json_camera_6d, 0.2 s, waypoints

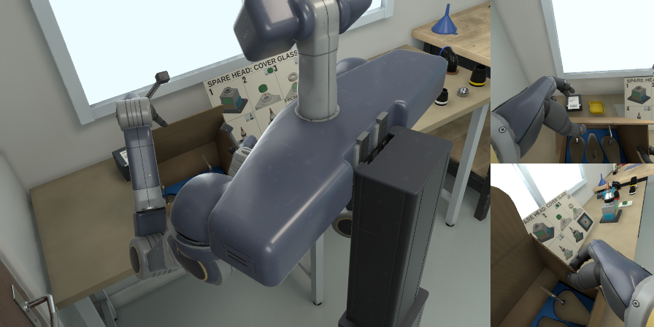R -36 -48 1341, -52 7 85, 73 -49 48, 0, tips 14 37 124, 19 49 123, 6 49 124, -10 43 56, -22 41 51. L -248 -129 1145, 30 23 93, 75 54 -38, 73, tips 15 -3 125, 24 -91 125, 7 -91 125, -10 -40 66, -21 -39 59. Base. Camera 1807, -11 -78 -62
{"right": {"position": [-0.036, -0.048, 1.341], "rotation": [-0.445, -0.872, -0.205, 0.728, -0.485, 0.485], "gripper": 0.000, "thumb": [0.014, 0.037, 0.124], "index": [0.019, 0.049, 0.123], "middle": [0.006, 0.049, 0.124], "ring": [-0.010, 0.043, 0.056], "little": [-0.022, 0.041, 0.051]}, "left": {"position": [-0.248, -0.129, 1.145], "rotation": [0.590, -0.807, 0.016, 0.751, 0.542, -0.377], "gripper": 0.073, "thumb": [0.015, -0.003, 0.125], "index": [0.024, -0.091, 0.125], "middle": [0.007, -0.091, 0.125], "ring": [-0.010, -0.040, 0.066], "little": [-0.021, -0.039, 0.059]}, "base": [0.000, 0.000, 0.000]}

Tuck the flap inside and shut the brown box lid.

{"right": {"position": [-0.038, -0.045, 1.343], "rotation": [-0.454, -0.869, -0.196, 0.721, -0.488, 0.492], "gripper": 0.000, "thumb": [0.010, 0.069, 0.108], "index": [0.020, 0.036, 0.117], "middle": [0.005, 0.037, 0.117], "ring": [-0.011, 0.043, 0.055], "little": [-0.021, 0.041, 0.051]}, "left": {"position": [-0.222, -0.171, 1.178], "rotation": [0.749, -0.663, -0.003, 0.602, 0.682, -0.416], "gripper": 0.073, "thumb": [0.015, -0.003, 0.125], "index": [0.024, -0.091, 0.125], "middle": [0.007, -0.091, 0.125], "ring": [-0.010, -0.041, 0.066], "little": [-0.021, -0.039, 0.059]}, "base": [0.000, 0.000, 0.000]}
